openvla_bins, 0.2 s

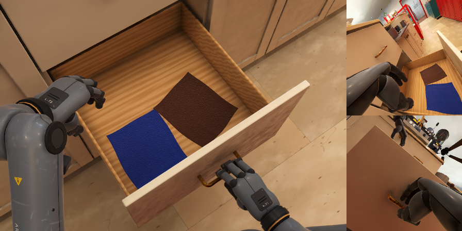R 126 153 898, -37 -18 91, -42 -84 -34, 20, tips 17 29 123, 25 65 124, 6 65 123, -14 64 120. L -167 -1 722, 6 29 96, -46 86 -23, 43, tips 17 -17 124, 26 -77 125, 6 -77 125, -15 -77 121. Camera 1464, 1 -41 -91

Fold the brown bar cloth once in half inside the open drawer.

131 129 116 128 127 126 50 128 128 128 128 127 129 128 127 129 128 126 129 128 128 128 128 128 128 115 128 128 128 128 128 128 128 128 128 128 128 128
